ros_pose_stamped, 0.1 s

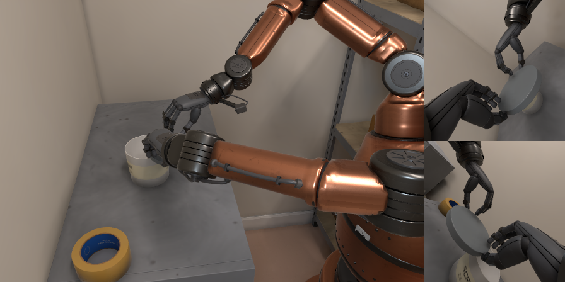R 624 -152 159, 45 15 -88, 83 29 47, 19, tips 13 23 105, 18 54 106, 3 54 105, -10 54 102. L 663 -48 160, 22 -41 -89, -40 79 -47, 18, tips 12 -23 105, 18 -54 105, 3 -54 105, -10 -55 102. Camera 636 587 617, -11 -83 -55, -99 14 -1
right_pose: {position: {x: 0.6241, y: -0.1516, z: 0.1588}, orientation: {x: 0.562, y: 0.790, z: 0.197, w: 0.142}}
right_gripper: {position: 0.0186}
right_thumb: {thumb_x: 0.0125, thumb_y: 0.0228, thumb_z: 0.1048}
right_index: {index_x: 0.0179, index_y: 0.0541, index_z: 0.1056}
right_middle: {middle_x: 0.0032, middle_y: 0.0540, middle_z: 0.1054}
right_ring: {ring_x: -0.0102, ring_y: 0.0542, ring_z: 0.1025}
left_pose: {position: {x: 0.6633, y: -0.0479, z: 0.1603}, orientation: {x: -0.227, y: 0.944, z: -0.231, w: 0.063}}
left_gripper: {position: 0.0181}
left_thumb: {thumb_x: 0.0123, thumb_y: -0.0232, thumb_z: 0.1045}
left_index: {index_x: 0.0177, index_y: -0.0539, index_z: 0.1054}
left_middle: {middle_x: 0.0034, middle_y: -0.0539, middle_z: 0.1051}
left_ring: {ring_x: -0.0105, ring_y: -0.0548, ring_z: 0.1023}

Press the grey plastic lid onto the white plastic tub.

right_pose: {position: {x: 0.6501, y: -0.1745, z: 0.1704}, orientation: {x: 0.513, y: 0.823, z: 0.208, w: 0.128}}
right_gripper: {position: 0.0036}
right_thumb: {thumb_x: 0.0156, thumb_y: 0.0287, thumb_z: 0.1038}
right_index: {index_x: 0.0179, index_y: 0.0542, index_z: 0.1056}
right_middle: {middle_x: 0.0033, middle_y: 0.0541, middle_z: 0.1054}
right_ring: {ring_x: -0.0102, ring_y: 0.0542, ring_z: 0.1024}
left_pose: {position: {x: 0.6756, y: -0.0709, z: 0.1719}, orientation: {x: -0.284, y: 0.928, z: -0.229, w: 0.076}}
left_gripper: {position: 0.0031}
left_thumb: {thumb_x: 0.0154, thumb_y: -0.0282, thumb_z: 0.1035}
left_index: {index_x: 0.0176, index_y: -0.0536, index_z: 0.1057}
left_middle: {middle_x: 0.0035, middle_y: -0.0535, middle_z: 0.1053}
left_ring: {ring_x: -0.0105, ring_y: -0.0541, ring_z: 0.1024}
